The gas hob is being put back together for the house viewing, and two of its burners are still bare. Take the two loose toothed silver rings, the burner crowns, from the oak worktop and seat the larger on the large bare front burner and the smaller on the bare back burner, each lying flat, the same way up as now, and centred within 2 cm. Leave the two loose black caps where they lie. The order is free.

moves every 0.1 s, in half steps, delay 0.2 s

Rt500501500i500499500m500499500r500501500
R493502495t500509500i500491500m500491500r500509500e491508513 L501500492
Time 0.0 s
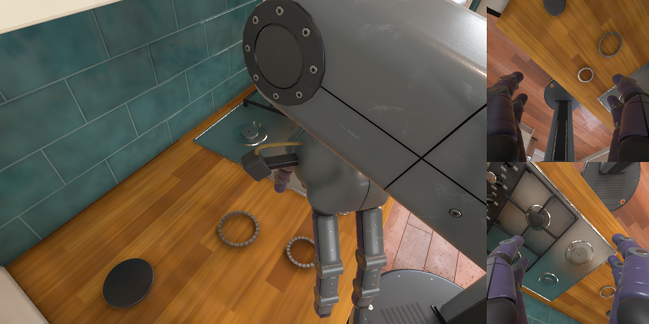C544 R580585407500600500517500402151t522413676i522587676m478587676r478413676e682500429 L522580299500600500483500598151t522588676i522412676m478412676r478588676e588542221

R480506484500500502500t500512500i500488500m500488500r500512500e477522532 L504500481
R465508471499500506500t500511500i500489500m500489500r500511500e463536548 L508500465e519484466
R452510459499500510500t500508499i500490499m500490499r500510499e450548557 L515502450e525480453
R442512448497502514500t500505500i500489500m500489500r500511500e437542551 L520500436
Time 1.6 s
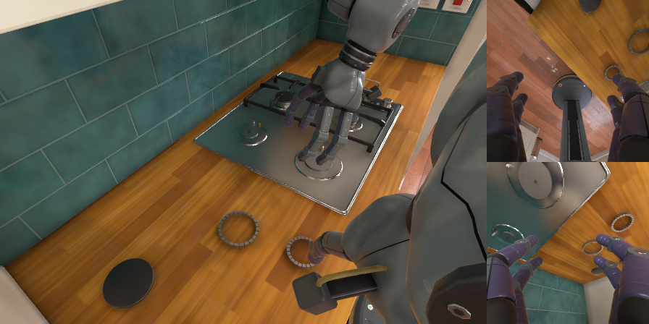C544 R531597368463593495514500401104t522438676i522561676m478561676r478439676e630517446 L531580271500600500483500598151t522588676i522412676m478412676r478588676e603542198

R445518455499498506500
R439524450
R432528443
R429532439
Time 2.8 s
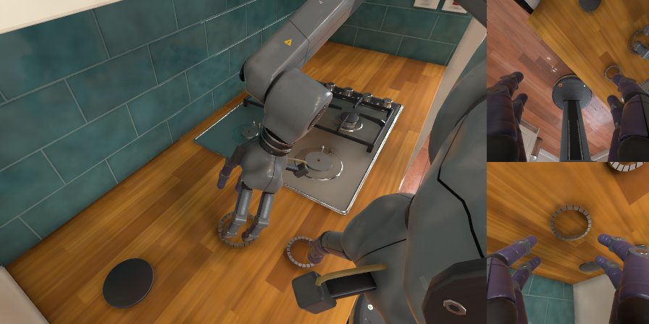C544 R493618337459591494513500401106t522437676i522562676m478562676r478438676e585513413 L531580271500600500483500598151t522588676i522412676m478412676r478588676e603542198

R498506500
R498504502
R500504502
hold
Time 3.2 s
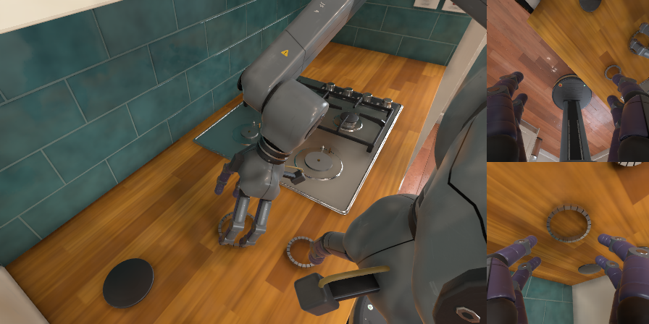C544 R492621336458591494514500401106t522437676i522562676m478562676r478438676e583514411 L531580271500600500483500598151t522588676i522412676m478412676r478588676e603542198

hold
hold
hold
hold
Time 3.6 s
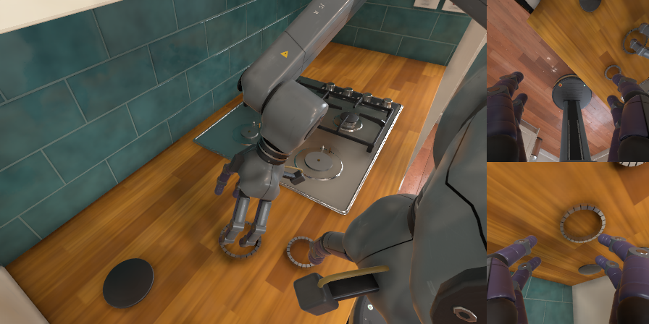C544 R492621336458590494514500401106t522437676i522562676m478562676r478438676e583514411 L531580271500600500483500598151t522588676i522412676m478412676r478588676e603542198

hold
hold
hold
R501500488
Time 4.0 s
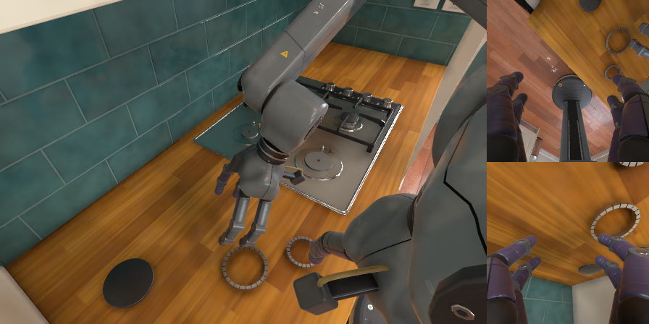C544 R492621336458590494514500401106t522437676i522562676m478562676r478438676e583514411 L531580271500600500483500598151t522588676i522412676m478412676r478588676e603542198

R503500472e489510491
R507500455e482516486
R508502445e479508472
R508502445e480498464
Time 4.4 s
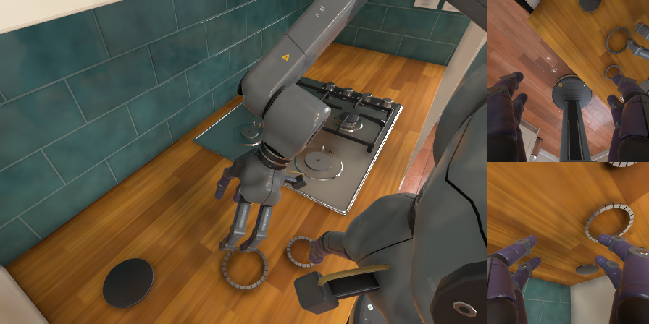C544 R492621333458591494514500401106t522437676i522562676m478562676r478438676e582515410 L531580271500600500483500598151t522588676i522412676m478412676r478588676e603542198

R507500451e483504472
R505498465e486512485
R502500482e492514497
R501500492
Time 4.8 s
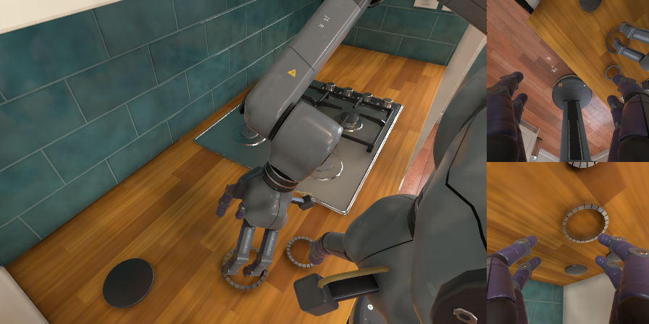C544 R494622321458591494514500401106t522437676i522562676m478562676r478438676e577516403 L531580271500600500483500598151t522588676i522412676m478412676r478588676e602542198

hold
R502498498
R502498498
hold
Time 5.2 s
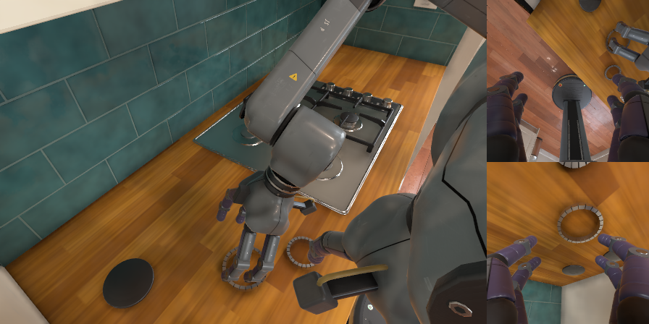C544 R494622319458591494514500401106t522437676i522562676m478562676r478438676e576518403 L531580271500600500483500598151t522588676i522412676m478412676r478588676e603542198

hold
hold
R503498486
R505498471e490504485
R505500471e489512489
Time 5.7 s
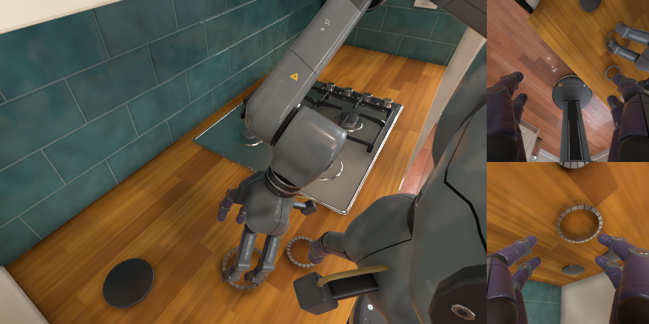C544 R494622319458590494514500401106t522437676i522562676m478562676r478438676e576518403 L531580271500600500483500598151t522588676i522412676m478412676r478588676e603542198

R504502479e491514495
R503500488e494512499
R504500496
hold
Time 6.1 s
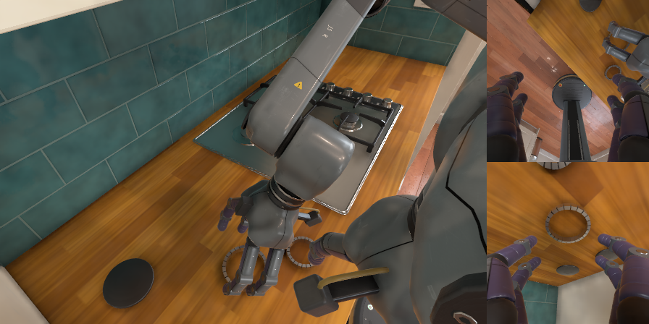C544 R495621313458591494514500401106t522437676i522562676m478562676r478438676e574519400 L531580271500600500483500598151t522588676i522412676m478412676r478588676e603542198

R500500498
hold
hold
hold
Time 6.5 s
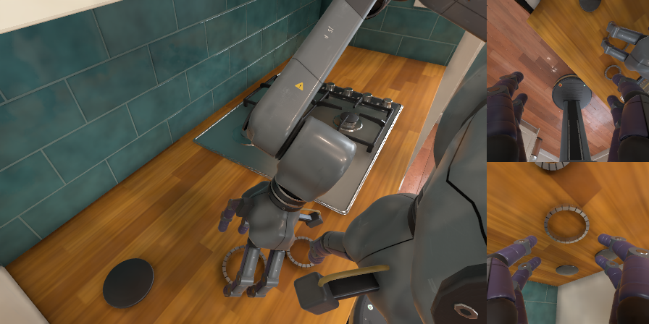C544 R495621312458590494514500401106t522437676i522562676m478562676r478438676e574520400 L531580271500600500483500598151t522588676i522412676m478412676r478588676e603542198

R496510500
R492524499e490522499
R494534499e488530501
R496538500e490524499
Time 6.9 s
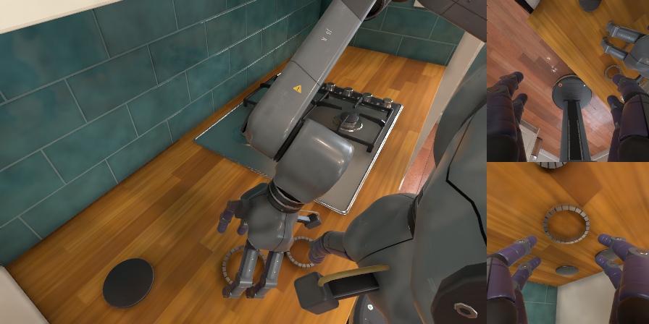C544 R495623312458590494514500401106t522437676i522562676m478562676r478438676e573521400 L531580271500600500483500598151t522588676i522412676m478412676r478588676e603542198

R498530500e492518499
R502520500e494514499
R502508502
hold
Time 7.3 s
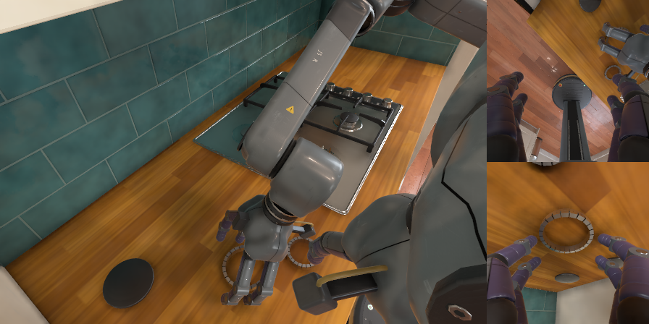C544 R494630312458591494514500401106t522437676i522562676m478562676r478438676e571526399 L531580271500600500483500598151t522588676i522412676m478412676r478588676e603542198

hold
hold
Rt500512500i500492500m500493500r500507500
Rt500516500i500489500m500489500r500511500
Ri500489500m500489500r500511500
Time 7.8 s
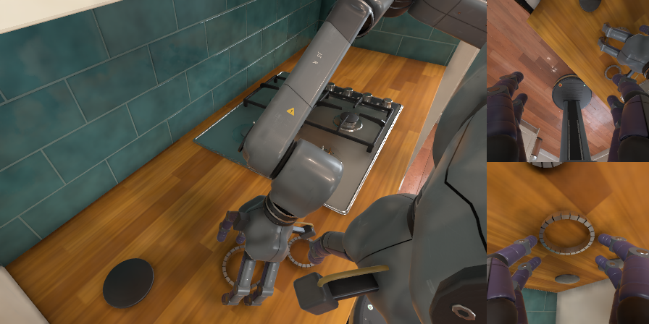C544 R494631312458591494514500401106t522437676i522563676m478562676r478438676e571527400 L531580271500600500483500598151t522588676i522412676m478412676r478588676e603542198

Rt500493500i500488500m500489500r500511500
R500502500i500501500m500489500r500511500
Ri500501500m500488500r500512500
Rm500488500r500512500
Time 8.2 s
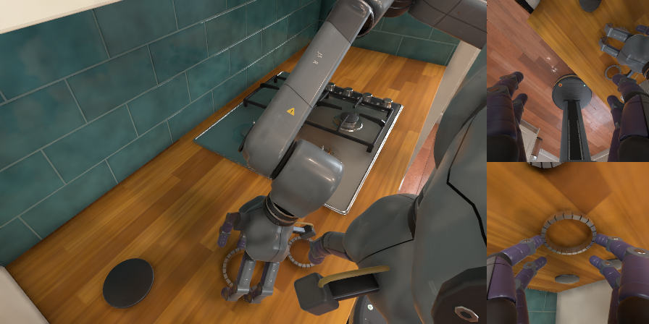C544 R494631312458591494514499401089t522445676i522554676m478549676r478451676e571527400 L531580271500600500483500598151t522588676i522412676m478412676r478588676e603542198

Rt500507500i500491500m500494499r500506499
Rt500519499i500476498m500483496r500517496
Rt500528497i500462493m500472491r500528491
Rt500527496i500461492m500471491r500529491
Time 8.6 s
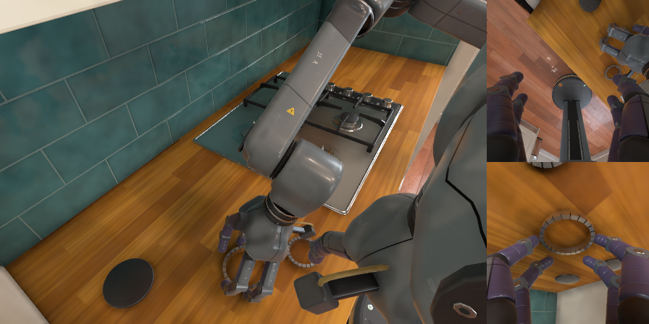C544 R494631312458591493514499401089t522444676i522552676m478537676r478463676e571527400 L531580271500600500483500598151t522588676i522412676m478412676r478588676e603542198

Rt500530495i500458490m500479493r500521493
Ri500457490m500490497r500510497
R500492502i500458490m500497500r500503500
R500478502
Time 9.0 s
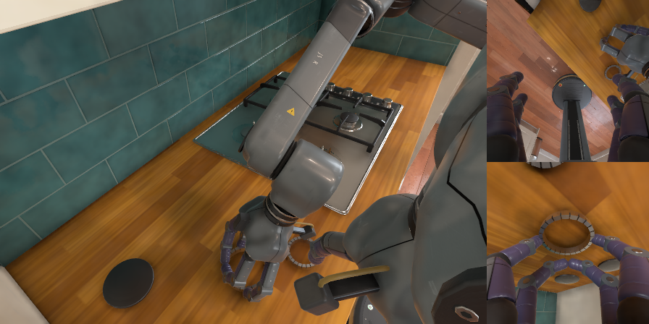C544 R494631312458591493514499401083t522448676i522550676m478508667r478492667e571527400 L531580271500600500483500598151t522588676i522412676m478412676r478588676e603542198

R503458506
R507438513
R521436528
R539452548e536486559
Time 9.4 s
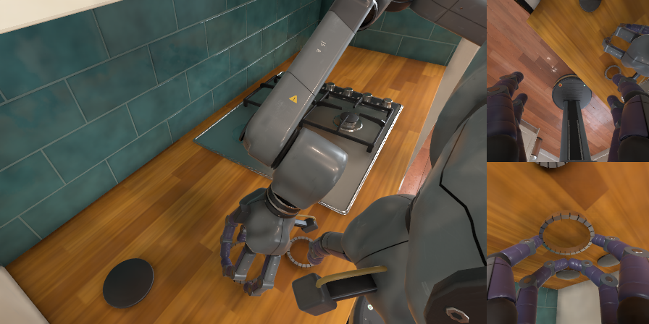C544 R495625314458590494514500401083t522448676i522550676m478508668r478492668e572525401 L531580271500600500483500598151t522588676i522412676m478412676r478588676e603542198

R547474566
R548492576
R548500580
R553502583
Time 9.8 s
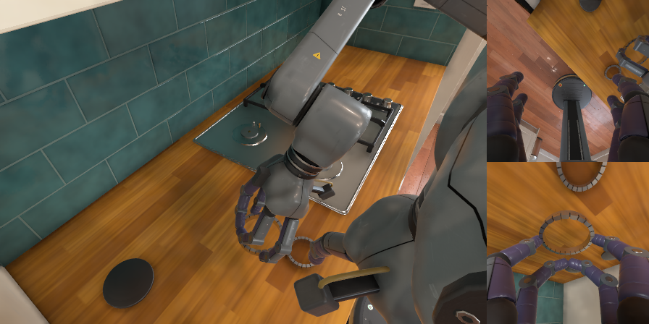C544 R503616325457590493514500401083t522448676i522550676m478508668r478492668e580521414 L531580271500600500483500598151t522588676i522412676m478412676r478588676e603542198

R555502585e567532584
R557500583e573544583
R554500579e576550577
R550498577e577560567
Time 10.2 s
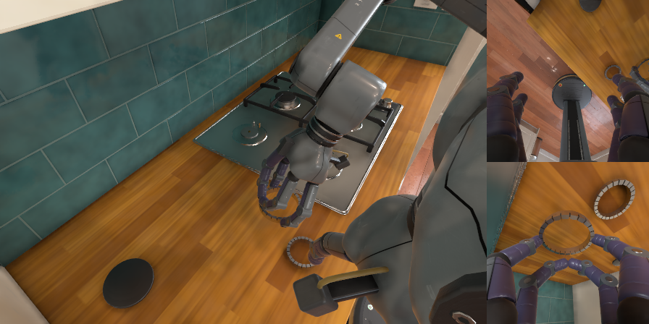C544 R515616343457590493514499401083t522448676i522550676m478508668r478492668e595525432 L531580271500600500483500598151t522588676i522412676m478412676r478588676e603542198

R546500574e579572560
R543500566e578578550
R540498558
R538498554
